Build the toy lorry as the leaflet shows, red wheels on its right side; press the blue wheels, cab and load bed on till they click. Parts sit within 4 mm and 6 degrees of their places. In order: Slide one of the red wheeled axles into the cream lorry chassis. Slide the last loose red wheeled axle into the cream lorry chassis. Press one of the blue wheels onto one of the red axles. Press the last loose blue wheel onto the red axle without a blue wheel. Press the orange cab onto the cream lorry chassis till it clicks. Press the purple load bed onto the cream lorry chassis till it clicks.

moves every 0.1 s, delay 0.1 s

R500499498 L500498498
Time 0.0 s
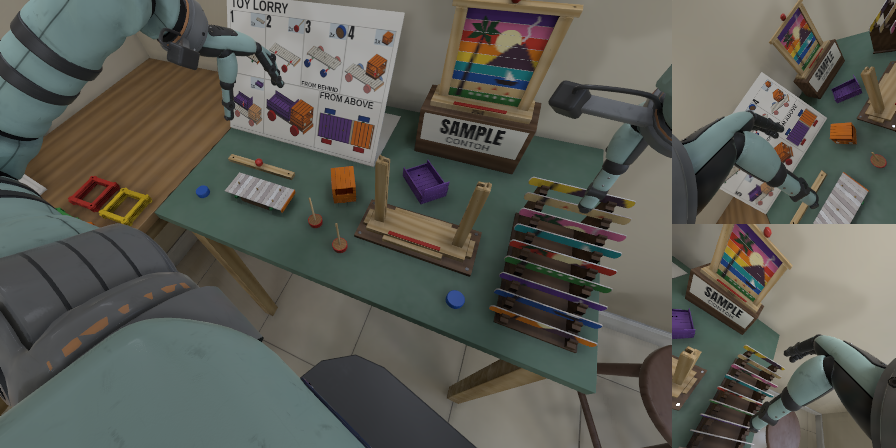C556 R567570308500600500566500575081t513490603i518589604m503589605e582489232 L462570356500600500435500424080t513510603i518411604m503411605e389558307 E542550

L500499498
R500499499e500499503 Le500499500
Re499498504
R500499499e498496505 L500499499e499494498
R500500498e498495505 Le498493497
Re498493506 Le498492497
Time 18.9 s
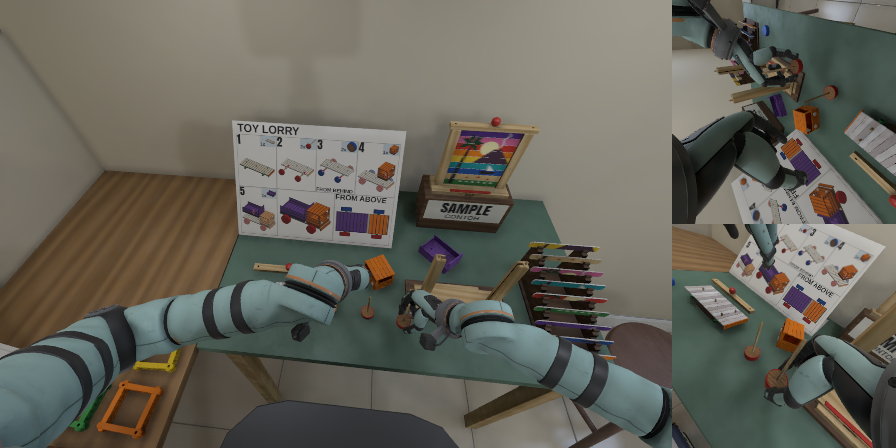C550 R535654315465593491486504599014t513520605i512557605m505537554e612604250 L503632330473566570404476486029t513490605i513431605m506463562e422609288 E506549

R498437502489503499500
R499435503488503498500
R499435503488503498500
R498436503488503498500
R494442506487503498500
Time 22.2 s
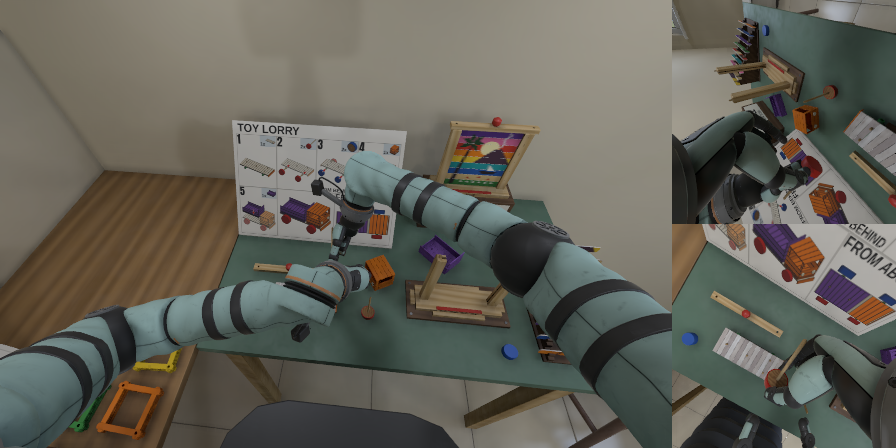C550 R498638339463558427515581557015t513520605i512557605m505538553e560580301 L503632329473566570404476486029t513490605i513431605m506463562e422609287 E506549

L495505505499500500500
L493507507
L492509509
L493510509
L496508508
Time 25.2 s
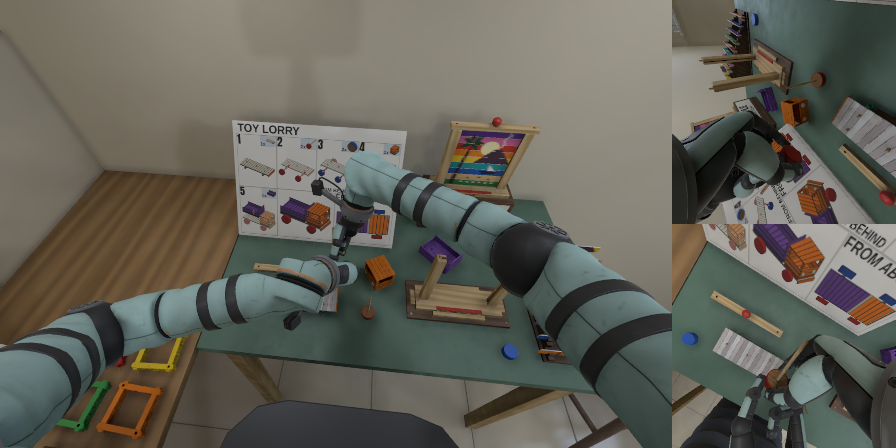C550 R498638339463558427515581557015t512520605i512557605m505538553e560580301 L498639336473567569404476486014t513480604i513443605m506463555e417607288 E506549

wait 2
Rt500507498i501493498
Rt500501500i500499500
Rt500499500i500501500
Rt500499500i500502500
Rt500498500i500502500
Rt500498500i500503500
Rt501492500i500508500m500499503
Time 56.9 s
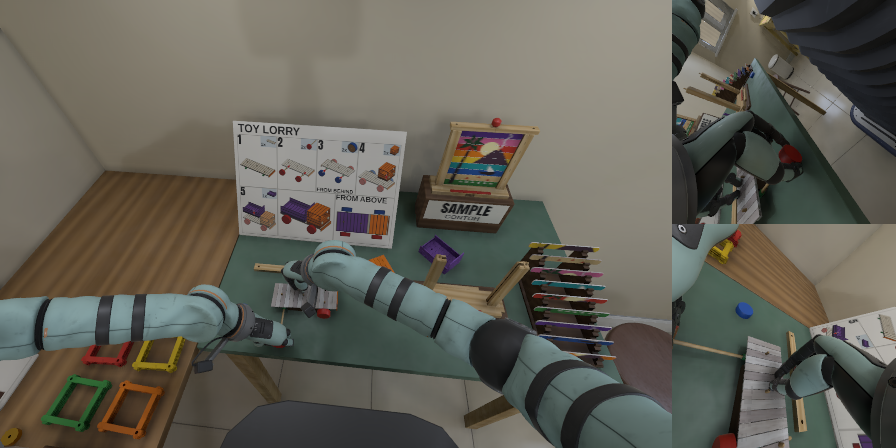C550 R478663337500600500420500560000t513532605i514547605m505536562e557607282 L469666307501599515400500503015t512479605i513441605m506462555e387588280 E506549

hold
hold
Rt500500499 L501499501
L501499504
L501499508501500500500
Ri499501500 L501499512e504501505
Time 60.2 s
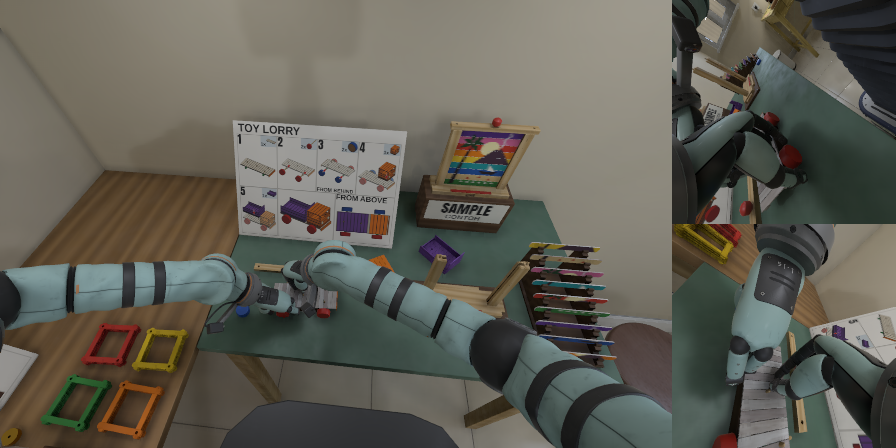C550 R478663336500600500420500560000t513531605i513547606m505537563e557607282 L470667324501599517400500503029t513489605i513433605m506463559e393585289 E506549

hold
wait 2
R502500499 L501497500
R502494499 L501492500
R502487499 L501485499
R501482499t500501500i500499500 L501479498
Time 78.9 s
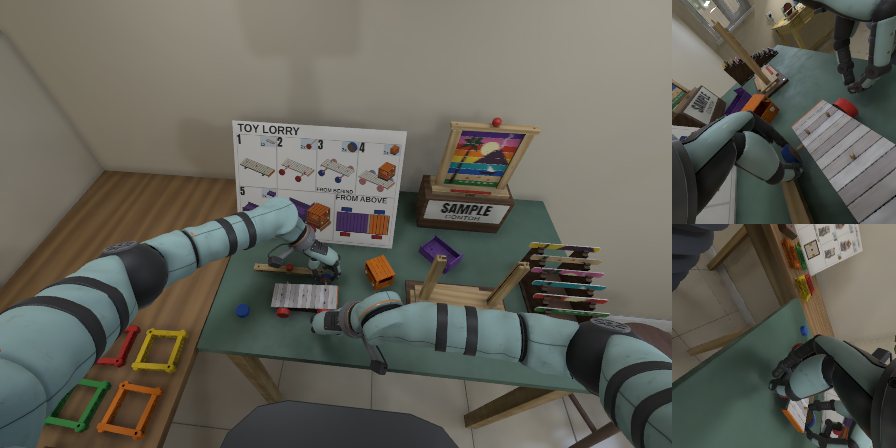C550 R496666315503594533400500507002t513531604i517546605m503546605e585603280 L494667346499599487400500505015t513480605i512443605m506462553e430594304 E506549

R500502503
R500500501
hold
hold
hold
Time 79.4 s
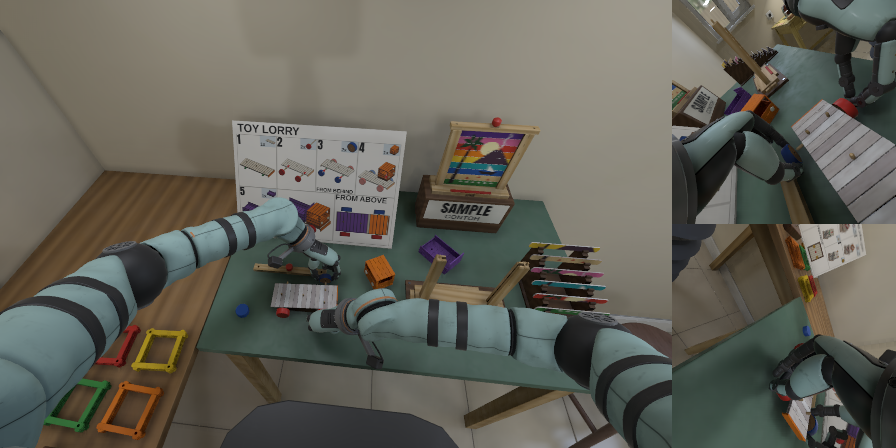C550 R494668317502594534400500504003t512531605i517547605m503547605e583603282 L494667346499599487400500505015t513480605i512443605m506462553e429594304 E506549

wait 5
R501499499
hold
hold
hold
R501498500 L501499498
R501499501 L501499497
R500499501 L500498496
L500498495
L500499495
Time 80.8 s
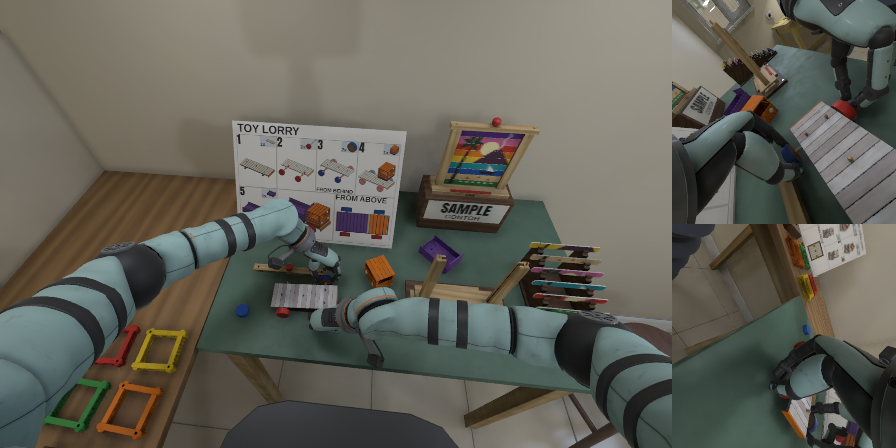C550 R494668318502594534400500504003t512531605i517547605m503547605e583602282 L494667345499599487400500505015t513480605i512443605m506462553e429594304 E506549

L500498496
L500498497
hold
hold
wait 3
L500498494
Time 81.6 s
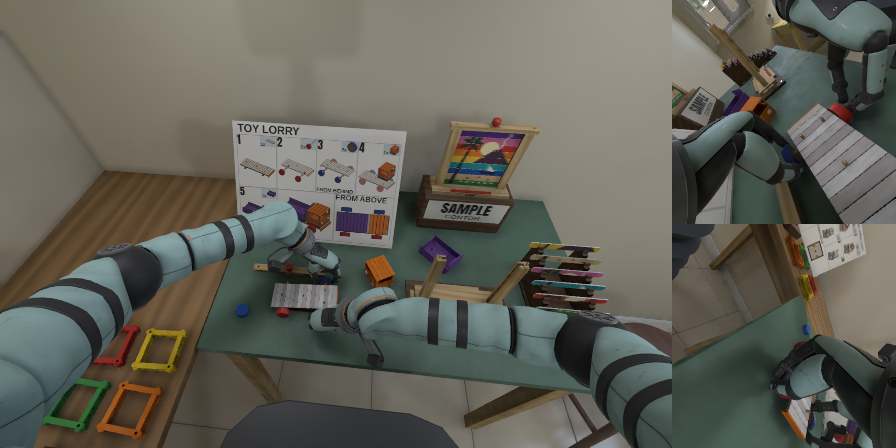C550 R494668318502594534400500504003t512531605i517547605m503547605e583602282 L494667344499599487400500505015t513480605i512443605m506462553e427594303 E506549

R500499498 L500498490
L500499493
L500499496
R501498499
Rm500500501
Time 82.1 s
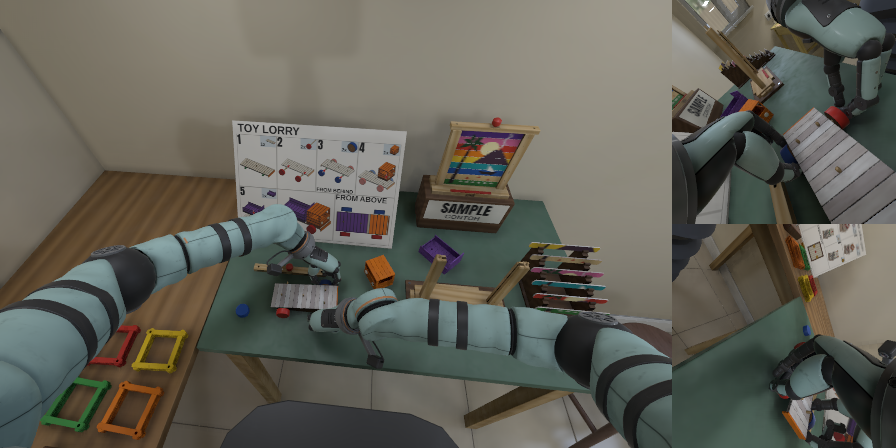C550 R494668317502594534400500504003t512531605i517547605m503547605e583603282 L494667342499599487400500505015t512480605i512443605m506462553e425594303 E506549

hold
hold
R500499498 Lt501488497i502511498
R500497496 Lt501495499i501504499
R500491494 Lt500501500i500500499
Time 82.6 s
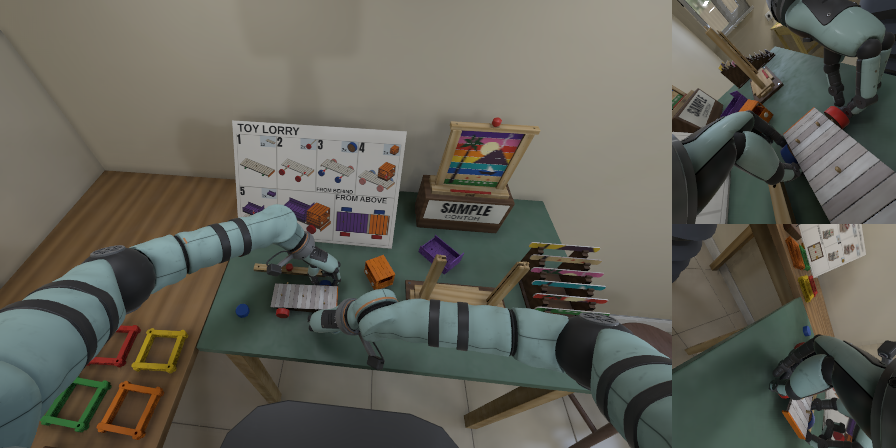C550 R494667316502594534400500504003t512531605i517547605m503547606e583603281 L494667341499599487400500505015t512480605i512443606m506462553e425594303 E506549

R500486492 L500498499t500502500i500499500
R500483492 L500495499t500502500i500499500
R500483494 L500490499t500502500i500498500
R500489497 L497481499t500504500i500496500m500500501
L492473499t500508500i500491500m500501504
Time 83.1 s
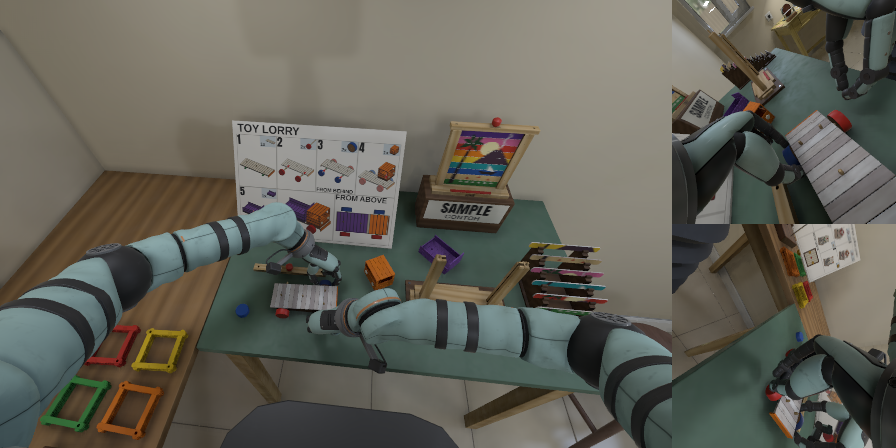C550 R494660314502594534400500504003t512531605i517547605m503547606e585602281 L494664341499599487400500505019t512483605i512440605m506462553e424594303 E506549

L482466499501500500500m500502506
L471461499m500501506
L463460498501499499500m500500505
L458460498502499499500m500500504e459472491
L456459498502500500500
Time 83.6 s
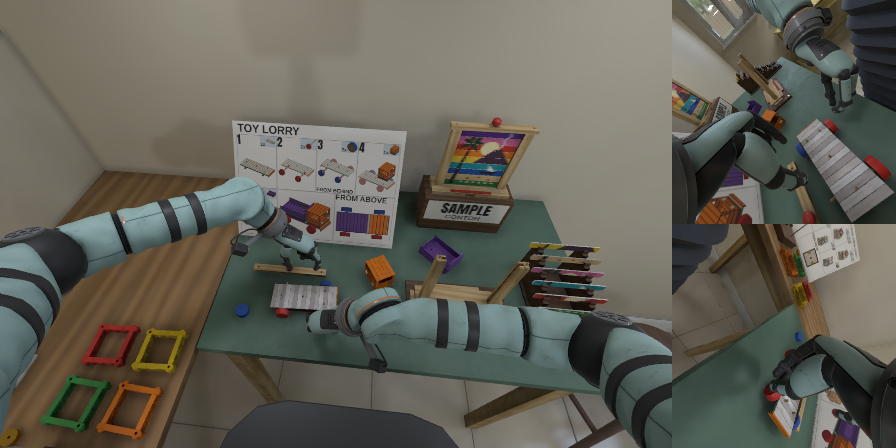C550 R494660313502594534400500504003t512531605i517547605m503547606e586602281 L479645341500600490400500504030t512490605i512432605m506463560e407583302 E506549

L457459499502499500500
L457459499502499500500
L457459498503499500500
L458459498
L458460498502500500500
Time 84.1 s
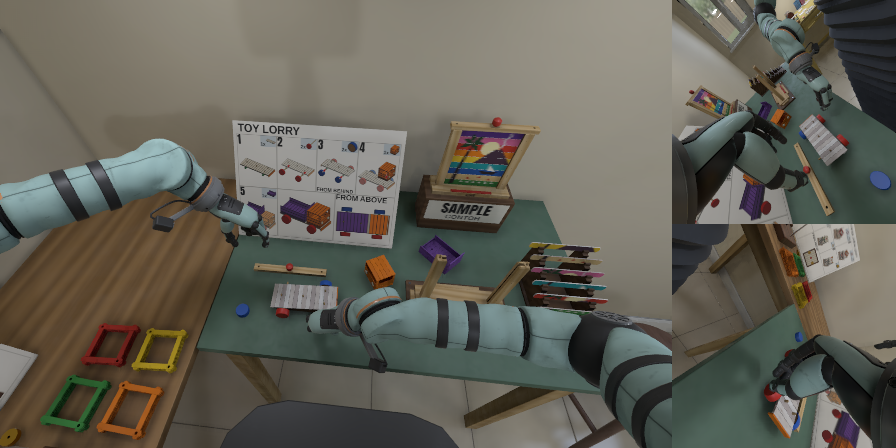C550 R494660313502594534400500504003t512531605i517547605m503547606e586602281 L458625341500600496400500502030t512491605i512432605m506464562e387567293 E506549

L460461499502499500500
L463464499501499500500
L473473499501500500500
L484483499
L492492500
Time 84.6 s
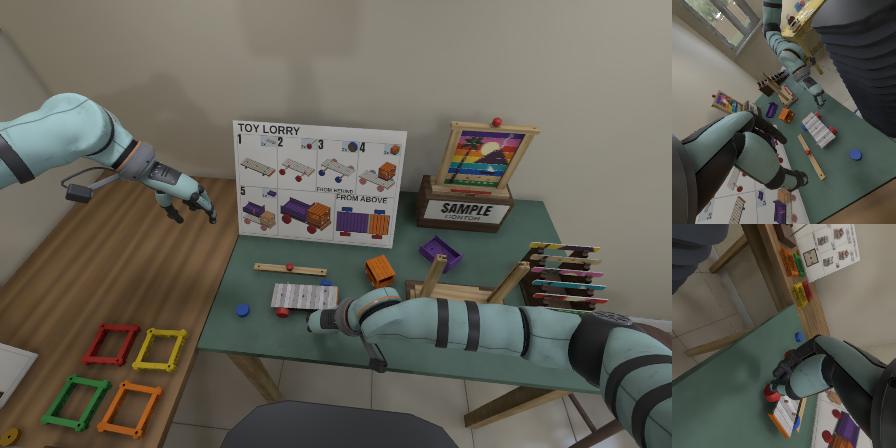C550 R495660314502594534400500504003t512531605i517547605m503547606e586602282 L437605341500600500400500501030t512491605i512432605m506464562e377553282 E506549

hold
L501498499
hold
hold
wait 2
L502498499
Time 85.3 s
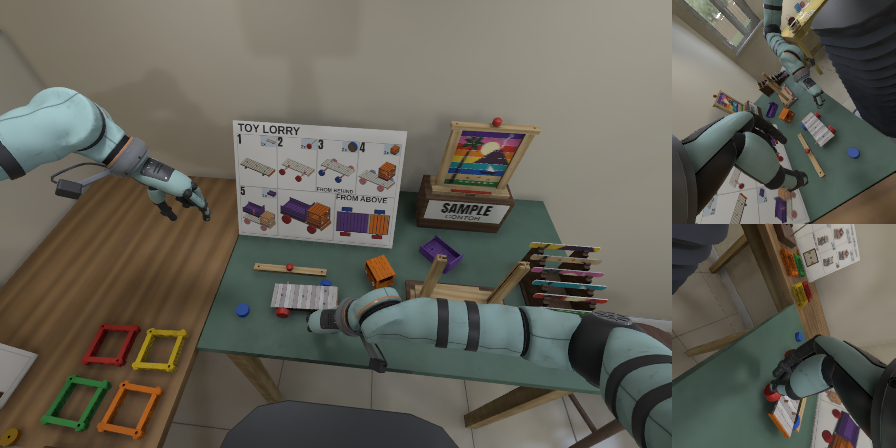C550 R495660314502594534400500504003t512531605i517547605m503547606e586602282 L435604341500600500400500501030t512491605i512432605m506464562e377552281 E506549

hold
hold
hold
B500505500
B500517500
B500531500
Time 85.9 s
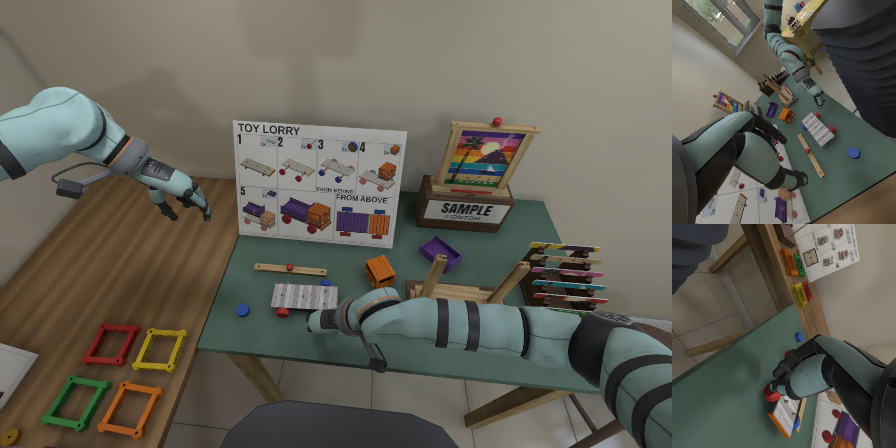C550 R494660314501594534400500504003t512531605i517547605m503547606e585602282 L435604341500600500400500501030t512491605i512432605m506464562e376552281 E506549

B500541500
B500541500
B500533500
B500518500
hold
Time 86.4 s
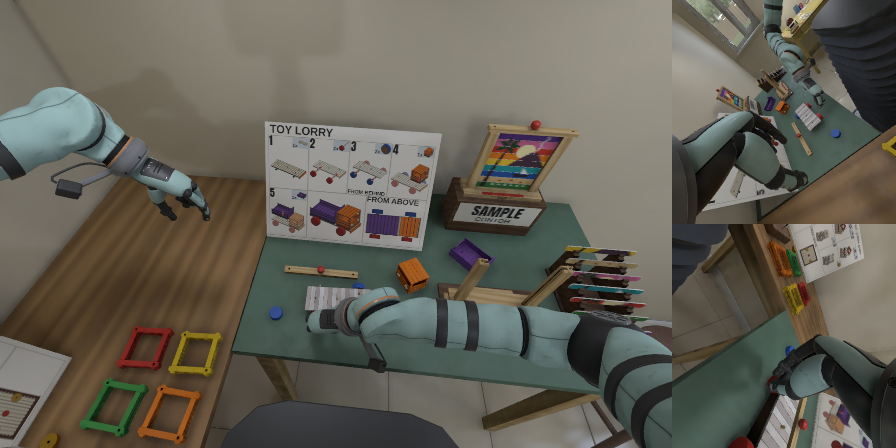C550 R496660313503594534400501504003t512531605i517547605m503547606e590601281 L437605341501600500400501501030t512491605i512432605m506464562e380552281 E506549

hold
hold
hold
hold
hold
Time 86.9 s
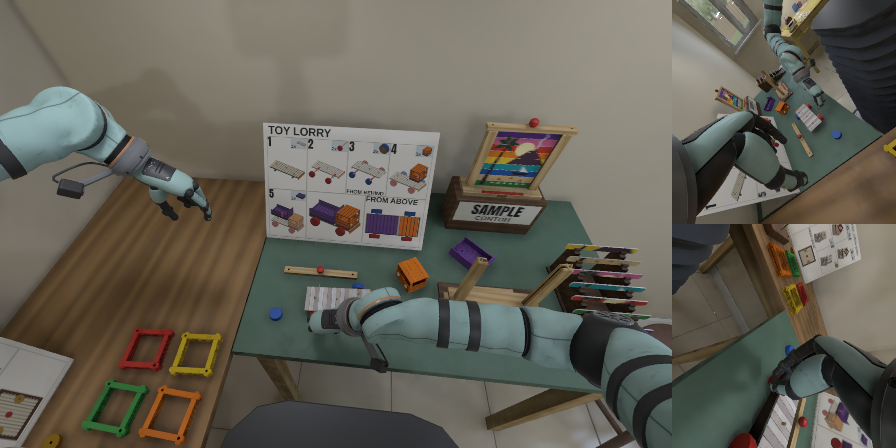C550 R493660314501594534400500504003t512531605i517547605m503547606e583602282 L435604341500600500400500501030t512491605i512432605m506464562e374552282 E506549

hold
hold
hold
R500492500499502501500i500501501m500501500
R494483501498504501500t500494500i500507501m500506500
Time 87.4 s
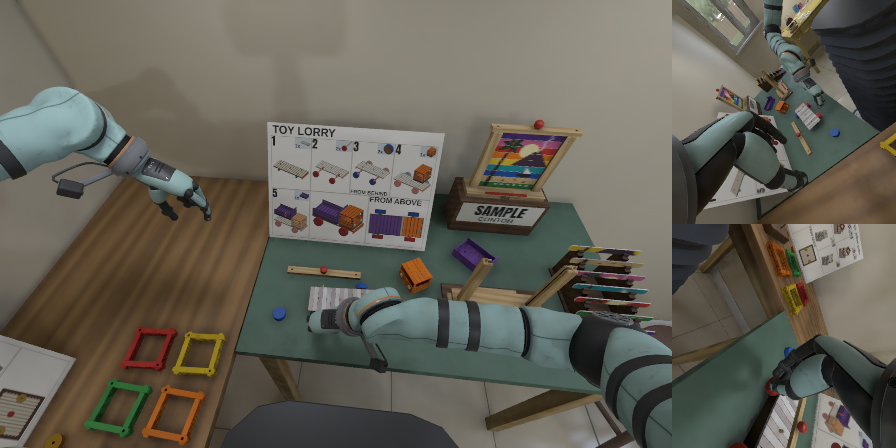C550 R495660314502594534400500504003t512531605i517547605m503547606e586601282 L436604341500600500400500501030t512491605i512432605m506464562e377552281 E506549

R488473503495508501500t500488500i500512500m500512500
R482466506493512502500t500484500i500516500m500514500
R474469509491516503500t500484500i500516500m500515500
R468479512490518504500m500511500
R464494513490519504500i500505499
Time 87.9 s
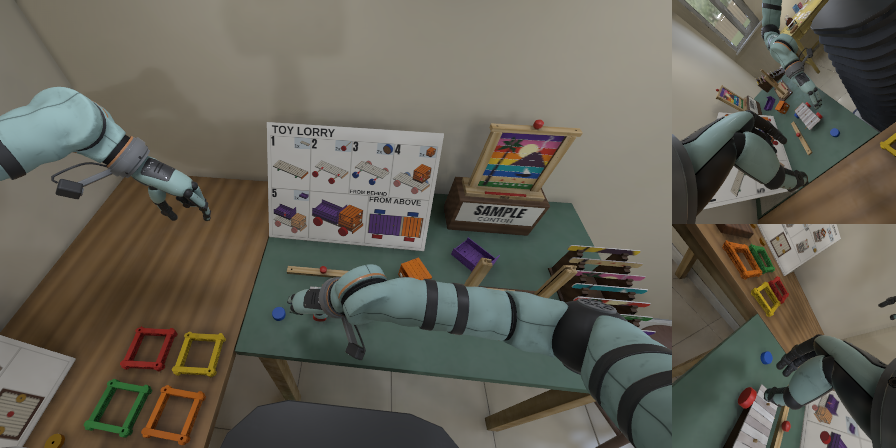C550 R486647316504597523403498523034t512516605i517563606m503562606e579600286 L435604341500600500400500501030t512491605i512432605m506464562e377552281 E506549

R464509513490519504500
R470523511491517504500
R479530508493514503500
R488526504495510502500
R494518502498506502500
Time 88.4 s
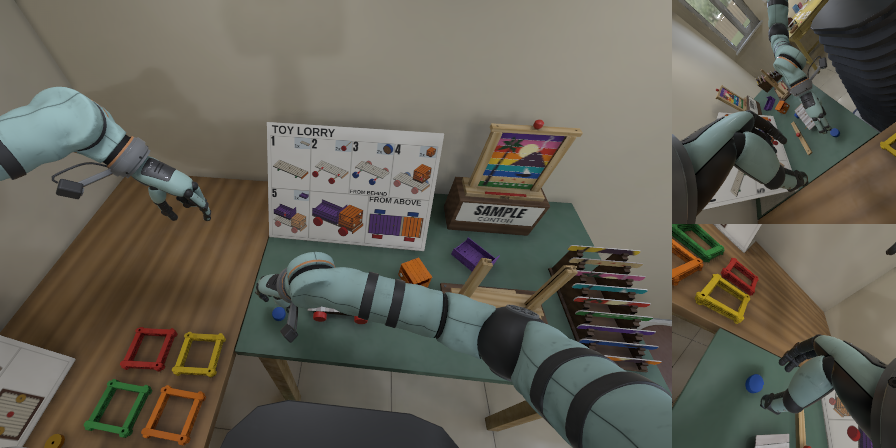C550 R469654323502600502416500553045t512511605i517568605m503569606e558605284 L436604341500600500400500501030t512491605i512432605m506464562e377552281 E506549

R498508501500503501500
R500501499
hold
hold
hold
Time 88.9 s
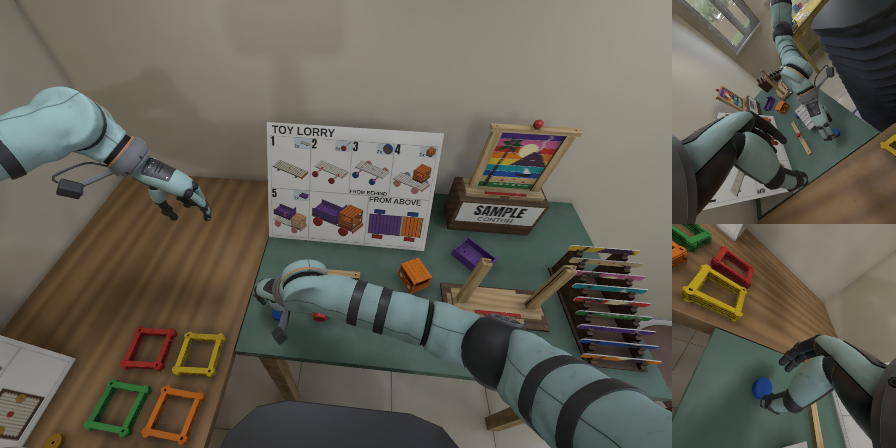C550 R467659323500600500419500558045t512511605i517568605m503569606e554606283 L436604341500600500400500501030t512491605i512432605m506464562e377552281 E506549

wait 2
R502505500
R502512500
R501516500500500501500
R501516500
R501512499
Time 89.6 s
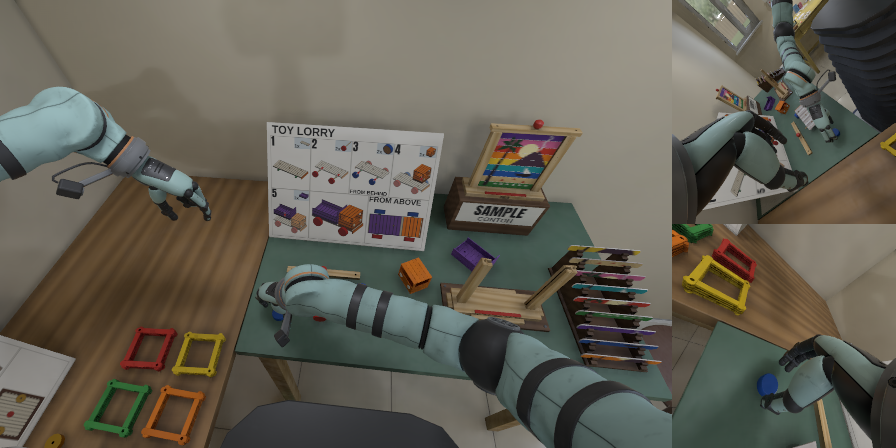C550 R467663324500600500419500558045t512511605i517568605m503569606e553607282 L436604341500600500400500501030t512491605i512432605m506464562e377552281 E506549

R501508499
hold
R501500499
hold
Rt501507500i500495501m500494500
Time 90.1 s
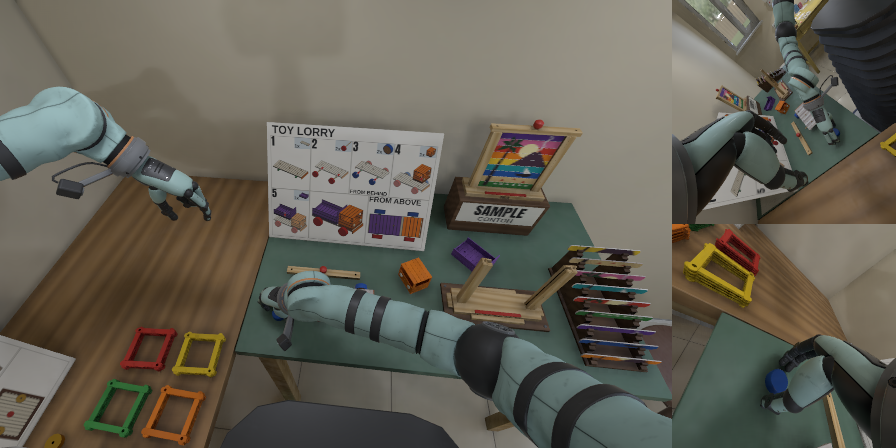C550 R467669324500600500419500558045t512511605i517568605m503569606e552608281 L436604341500600500400500501030t512491605i512432605m506464562e377552281 E506549

hold
Rt500506500i500495500m500494500
Rt500505500i500493500m500494500
Rt500505500i500493500m500494500
Rt500505500i500494500m500494500
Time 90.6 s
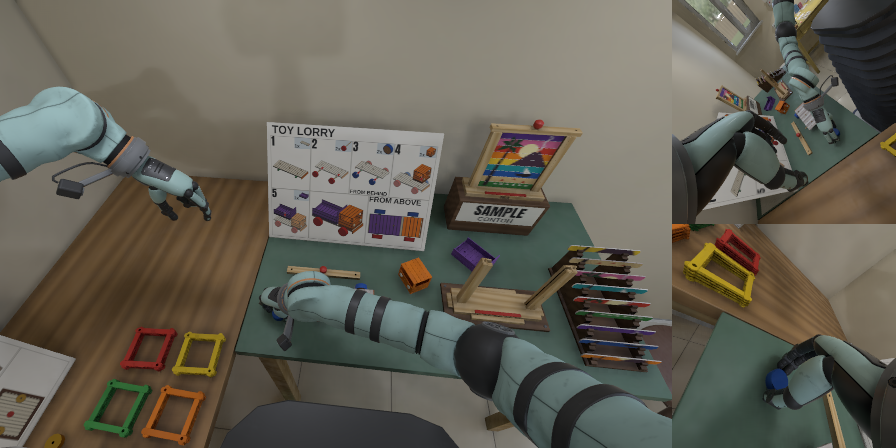C550 R467669324500600500419500558031t513518605i517562606m503561606e552608280 L436604341500600500400500501030t512491605i512432605m506464562e377552281 E506549

Rt500505500i500493500m500494500
Rt500503499i500497499m500498499
Rt500509497i500494498m500497498
Rt501515496i500492497m500496498
Rt501516496
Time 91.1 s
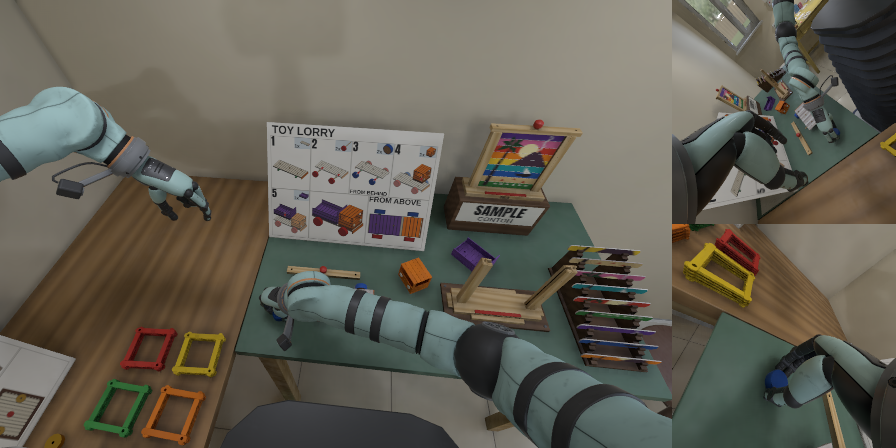C550 R467669324500600500419500558024t513519605i518556606m503557606e552608281 L436604341500600500400500501030t512491605i512432605m506464562e377552281 E506549

Ri500491497
Rm501495498
Ri499491498
hold
R501493499
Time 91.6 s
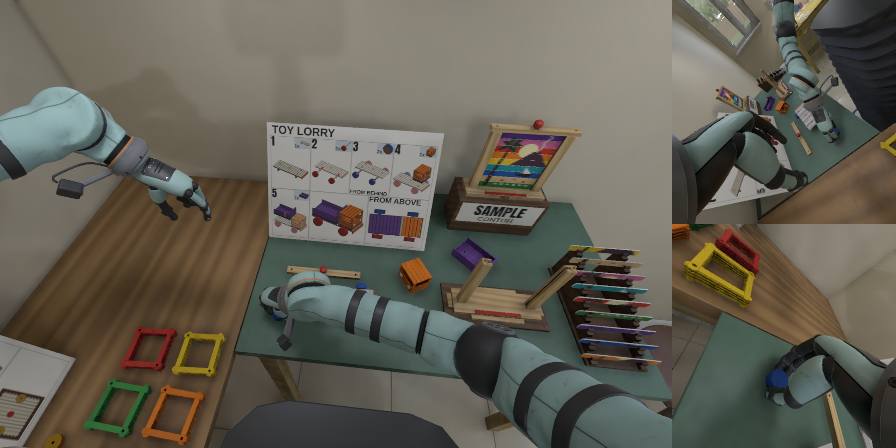C550 R467669324500600500419500558023t513521604i518556605m504557605e552608280 L436604341500600500400500501030t512491605i512432605m506464562e377552281 E506549

R501483499
R501475499
R501470499
R501475499
R501488499
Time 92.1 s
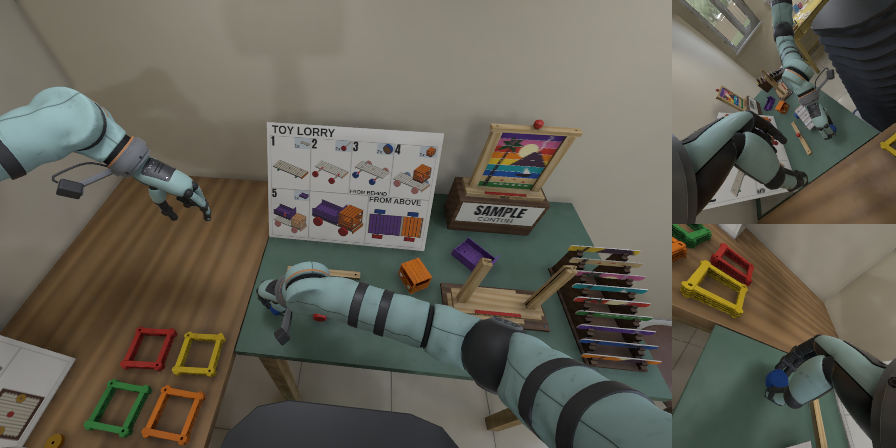C550 R467659324500600500419500558023t513521604i518556606m504557605e554606282 L436604341500600500400500501030t512491605i512432605m506464562e377552281 E506549

hold
hold
hold
B500491500
B500475500
B500463500
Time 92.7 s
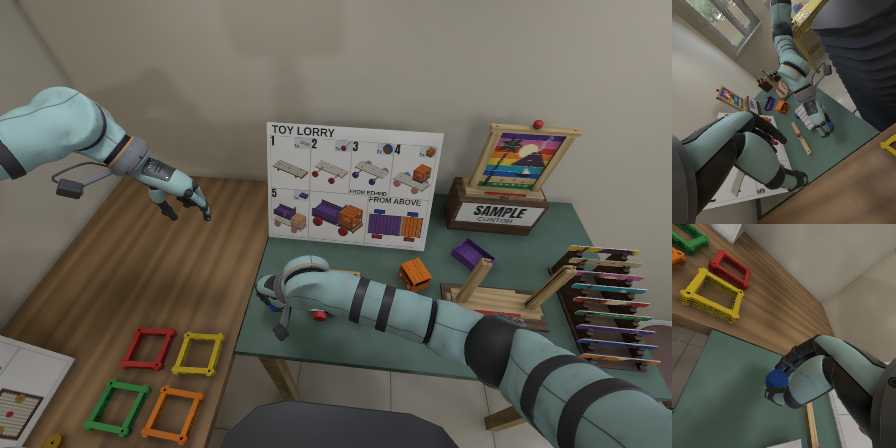C550 R468657324500600500419500558023t513521604i518556606m504557605e557606283 L436604341501600500400501501030t512491605i512432605m506464562e379552281 E506549

B500458500
R506497498 B500461500
Rt502515496 B500473500
hold
hold
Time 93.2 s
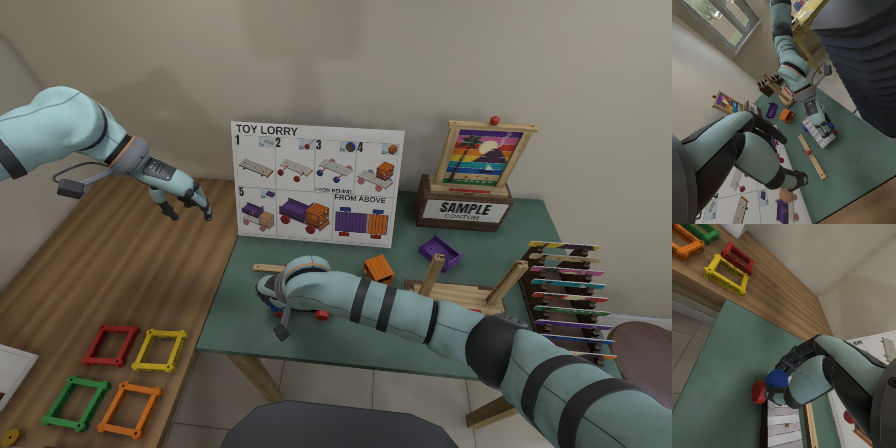C550 R465656324498600500419499558023t513521604i518556606m504557605e550606283 L434603341499600500400499501030t512491605i512432605m506464562e372552282 E506549

hold
R498499500500500499500
hold
hold
hold
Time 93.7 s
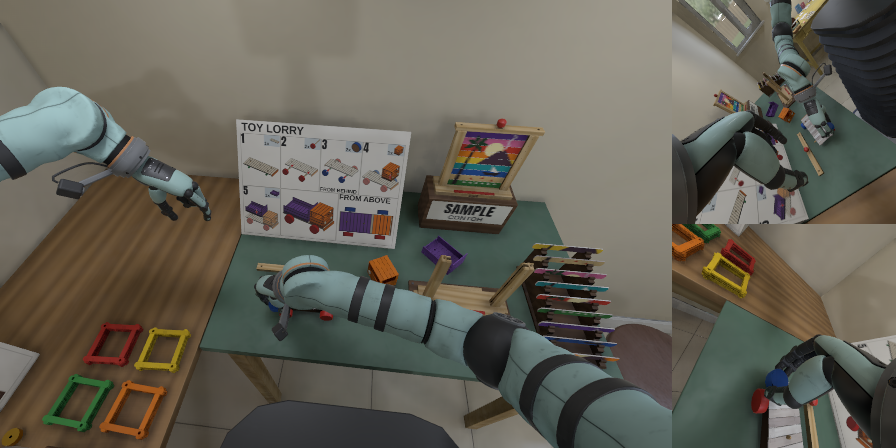C550 R468657324501600500419501558023t513521604i518556606m504557605e557606283 L437605341501600500400501501030t512491605i512432605m506464562e379552281 E506549

hold
hold
hold
R504496502498503499500
R510493506496507499500
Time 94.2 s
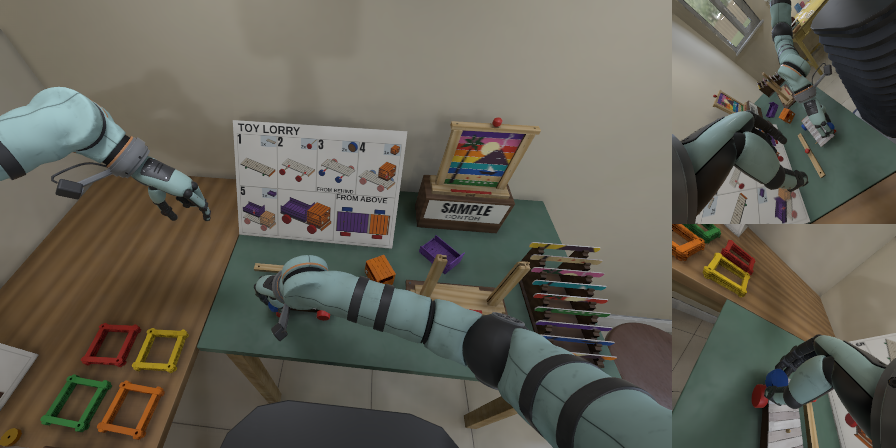C550 R467657324500600500419500558023t513521604i518556606m504557605e555606283 L436604341500600500400500501030t512491605i512432605m506464562e377552281 E506549

R515491510493512498500
R517489514490517496500 L503498498
R517488515488520495500 L503502492501500499500
R517488515488521494500 L506507485502499497500
R518489514487522494500 L513513475504499496500
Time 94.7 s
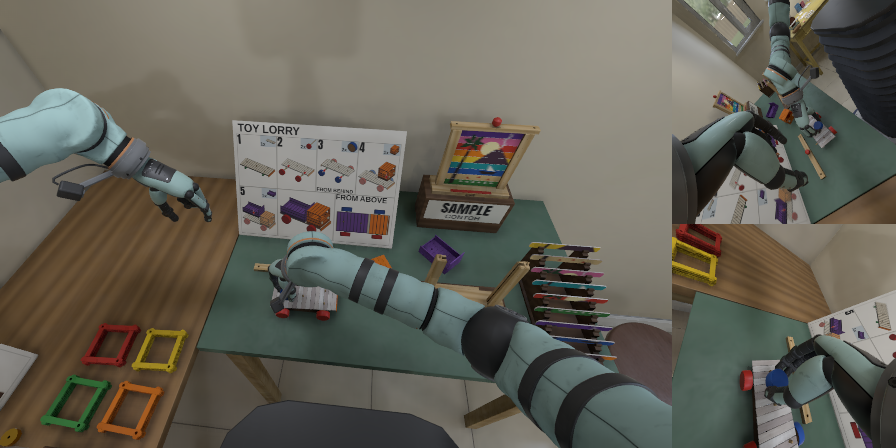C550 R474652330504599483437515576023t513521604i518556606m504557605e553604285 L436605340501600500400501501030t512491605i512432605m506464562e376552280 E506549

R519489513487522495500 L522518469507499497500
R520489513487522495500e493485512 L532518475509500500500
R520489514487521494500e495478517 L539516483510501503500
R520490515488521494500e494478516 L543515490511500505500
R521489515488522494500 L544515493512500506500
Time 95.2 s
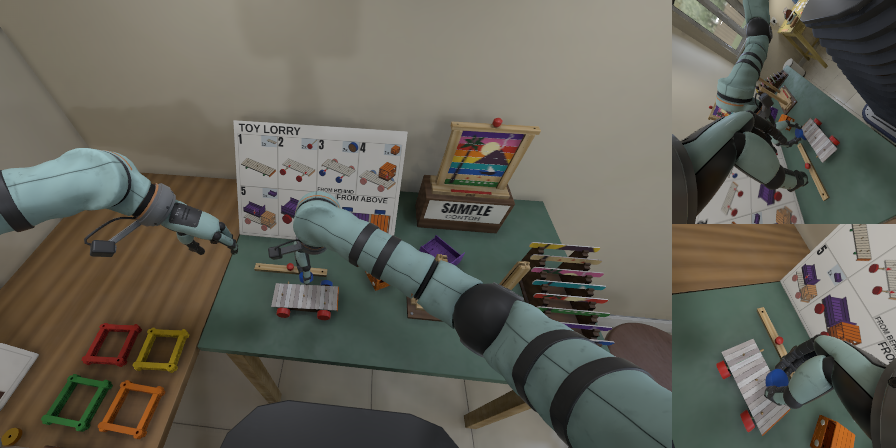C550 R485647338501590457475541587023t513521604i518556606m504557605e551596292 L450614328502599514400502501030t512491605i512432605m506464562e375555277 E506549

R522487513488521495500 L544514494513501507500
R522486509489518496500 L544514493513501507500
R519486500493512497500 L545514493513501507500
R515488491496507498500 L545514494513500507500
R509491489 L545513496515499507500
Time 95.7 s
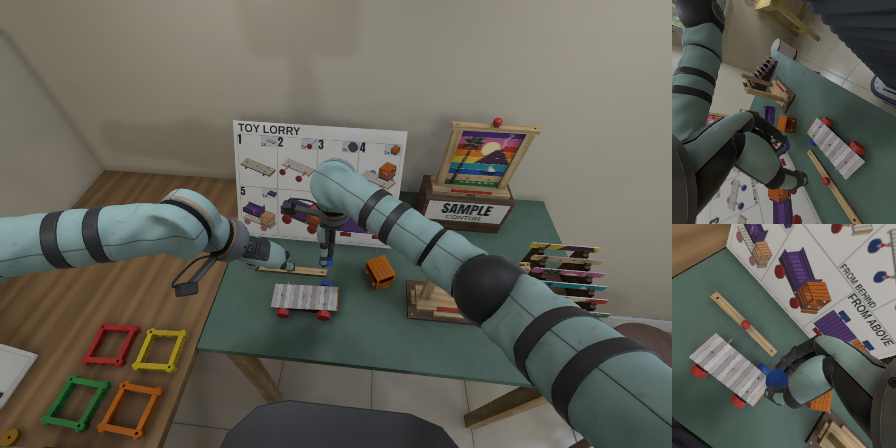C550 R495641342490580441509560580023t513521604i518556606m504557605e550589295 L474624326490593536401489501030t512491605i512432605m506464562e387571290 E506549

R505494490 L544514499517498508500
R502496493 L542513504520496507500
L538511507521495506500
L529508505517496505500
L518504502512498504500
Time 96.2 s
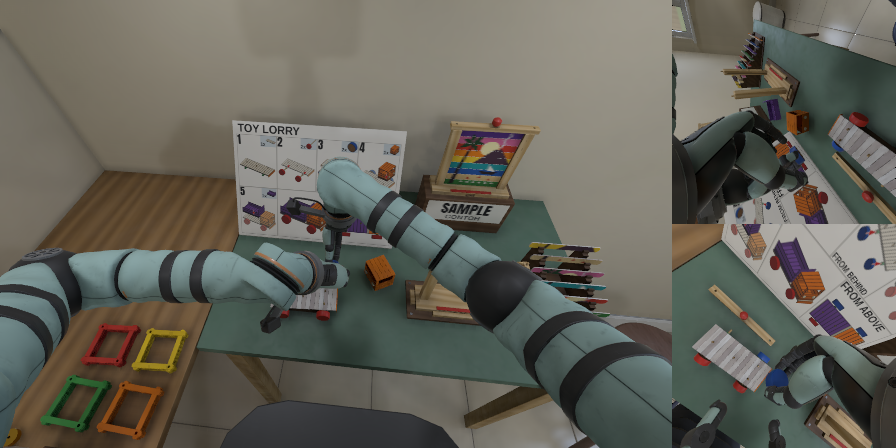C550 R497638339489579440512561578023t513521604i518556606m504557605e554592295 L496631328477574563403478490030t512491605i512432605m506464562e411592299 E506549

L508502501
hold
hold
hold
hold
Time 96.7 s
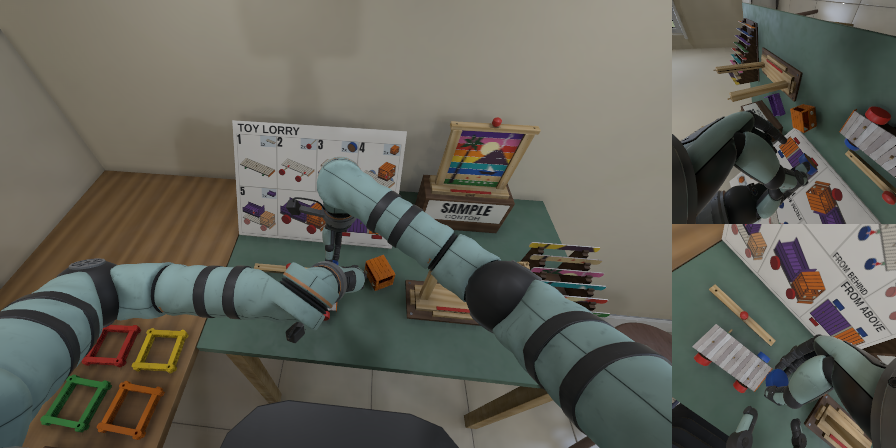C550 R497638339489579440512561578023t513521604i518556606m504557605e554591295 L501632329473567569404476486030t512491605i512432605m506464562e418596299 E506549

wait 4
R501498499
hold
hold
L499501502500499500500i500501500
L498504506500499499500t500498500
L496506509499499499500
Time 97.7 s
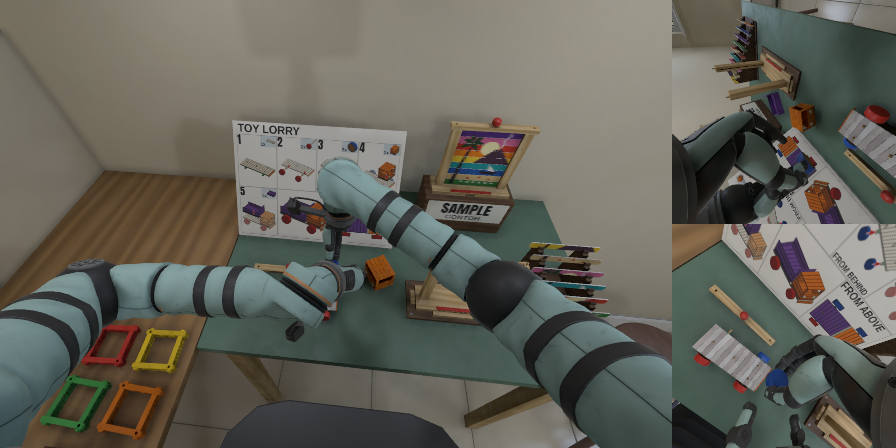C550 R497638339489579440512561578023t513521604i518556606m504557605e554591295 L500633330473567569404476485030t512491605i512432605m506464562e418596299 E506549

L496508511499499499500
L496508511499499499500
L496507508
L498505505
L499503503
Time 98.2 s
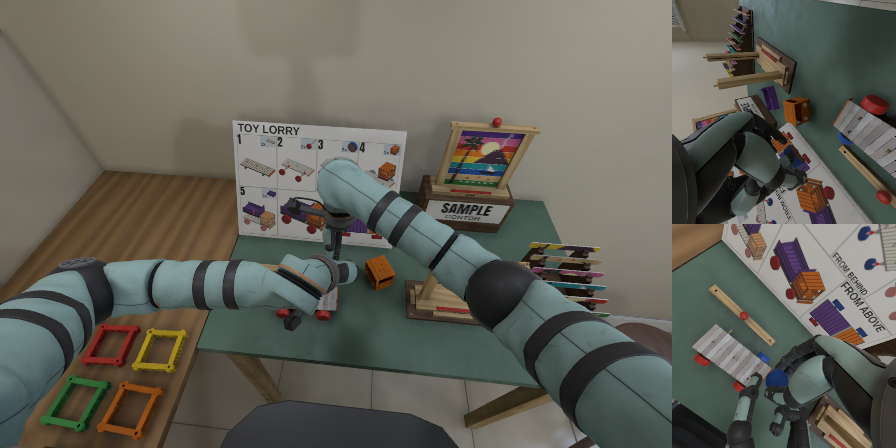C550 R497638339489579440512561578023t513521604i518556606m504557605e554591295 L498638336473569567404477484028t512489605i512433605m506464562e416595298 E506549

hold
hold
L501499499t500498500i500503500
Lt500496500i500505500
Lt500495500i500505500
Lt500495500i500505500
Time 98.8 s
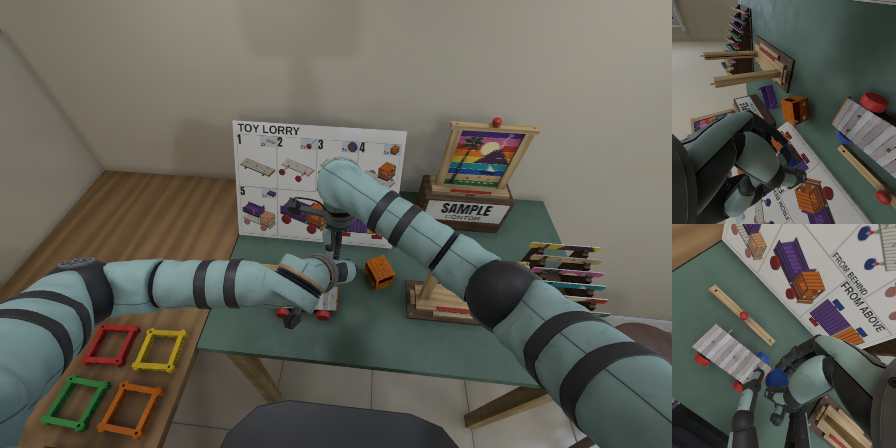C550 R497638339489579440512561578023t513521604i518556606m504557605e554591295 L498639337473569568404477484025t512487605i512435605m506464562e415595298 E506549

Lt500495500i500505500
Lt500495500i500505500
Lt500495500i500505500
Lt500495500i501500500
Lt500498499i500503499
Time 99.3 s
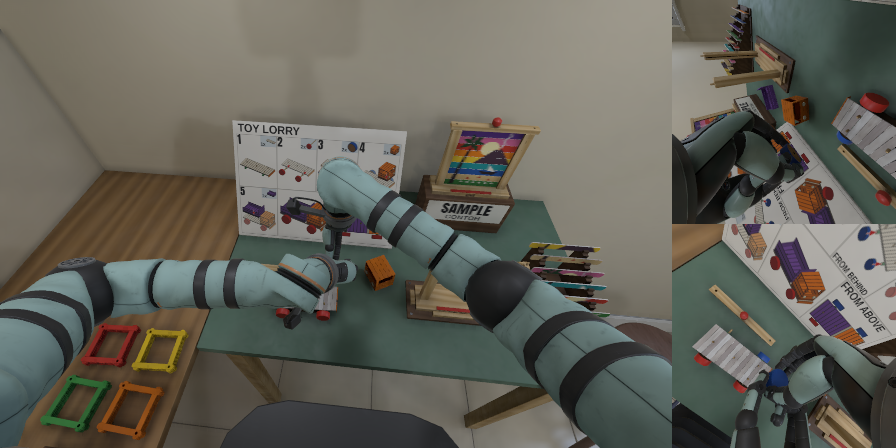C550 R497638339489579440512561578023t514521604i518556606m504557605e554591295 L498639337473569568404477484015t512480605i512440606m506464562e415595298 E506549

Lt501493498i501509498m500500499
Lt501489497i502514497m500500497
Lt501487496i502515496
Lt501487497m500500497
Rt500510498i500493498m500497499 Lm500500497
Rt500504500i500497500m500499500
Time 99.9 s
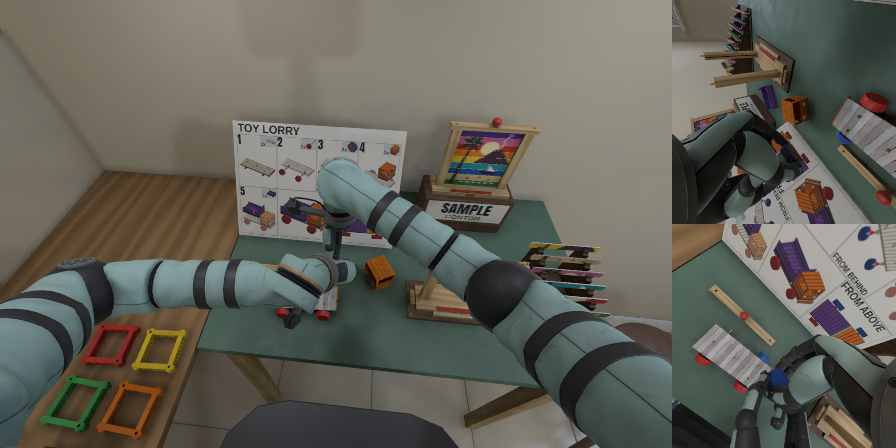C550 R497638339489579440512561578023t514521604i518556606m504557605e554591295 L498639337473569568404477484013t513479604i513442605m506464559e415595298 E506549

Rt500499500i500501500m500501500 Lm500500497
Rt500499500i500502500
Rt500499500i500502500m500502500
Rt500498500i500503500m500503500 Lm500500498
Rt500495500i500507500m500506500
Rt500490500i500510500m500509500
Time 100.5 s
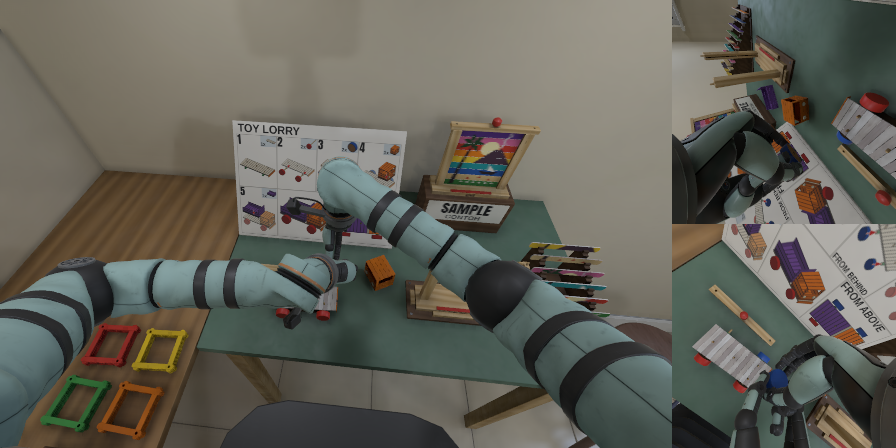C550 R497638339489579440512561578028t513518605i518559606m504559605e554591295 L498639337473569568404477484013t513479604i512442605m506464555e415595298 E506549

Rt499493500 Lm500499499
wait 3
Rt499499499
hold
R501498499
R501495501
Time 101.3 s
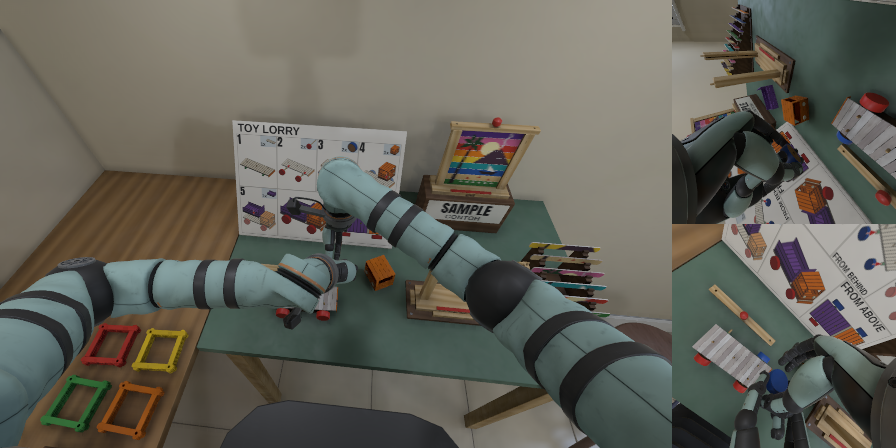C550 R497638339489579440512561578046t513510604i518569606m504568605e554591295 L498639337473569568404477484014t513479604i512442605m506462553e415595298 E506549

R502491504
R506485508501498500500
R512482511503495500500 L500499499
R522485507506489501500 L499501498
R531489501508483502500 L497502496499500500500
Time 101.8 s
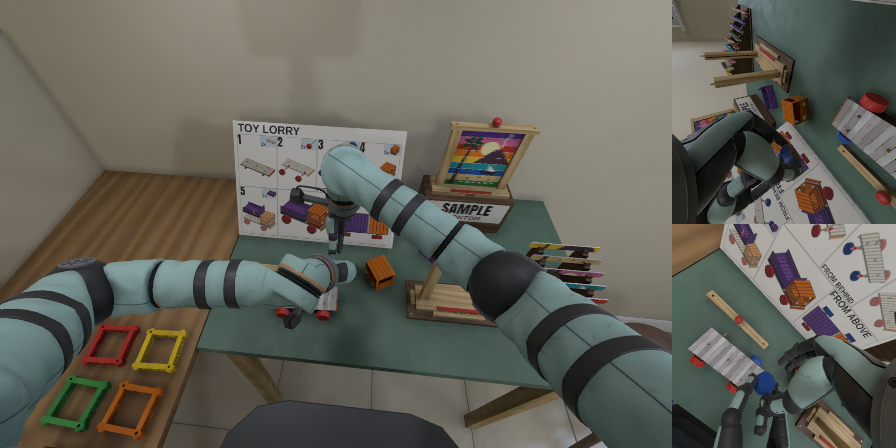C550 R500633343491580441509559580046t513510604i518569606m504568605e555588297 L498639337473568568404477484014t513479604i512442605m506462553e415595298 E506549

R535493496510479502500 L491501498495501499500
R532497492511476502500t500504501i500497500m500497500 L484499502490502498500
R517503484511475502500t500506501i500495500m500495500 L478497507485502496500
R500509477511475502500m500495500 L475496511482502495500
R486514471511476502500t500505500i500494500m500495500 L475495512481501495500
